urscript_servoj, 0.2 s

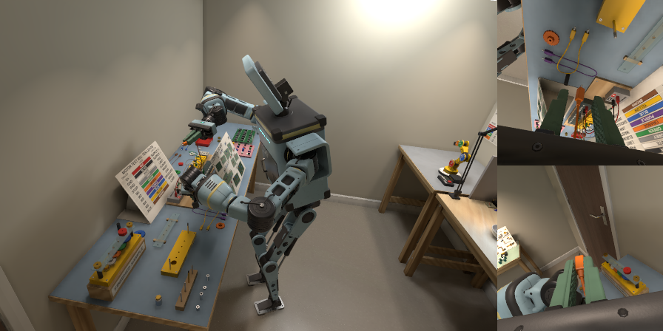R joints 126 16 -90 108 39 -49 -97, 506 134 520, 69 68 -26, 68 -73 -11, 11. L joints 87 43 -70 97 103 -80 -57, 470 133 235, -16 -51 -85, 95 -30 0, 32. Torso joints 478. Base. Camera 570 1153 995, -26 -83 -49, -96 26 8
servoj([2.1931, 0.2789, -1.5637, 1.8842, 0.6760, -0.8565, -1.6870]) # right
rq_move(229) # right
servoj([1.5165, 0.7450, -1.2267, 1.6922, 1.7953, -1.3889, -1.0020]) # left
rq_move(181) # left
set_torso([0.478])
set_base([0.000, 0.000, 0.0000])

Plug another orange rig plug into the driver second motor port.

servoj([2.1933, 0.2800, -1.5639, 1.8841, 0.6764, -0.8556, -1.6874]) # right
rq_move(255) # right
servoj([1.5140, 0.7089, -1.2281, 1.6497, 1.8080, -1.4179, -1.0850]) # left
set_base([0.000, 0.000, -0.0001])
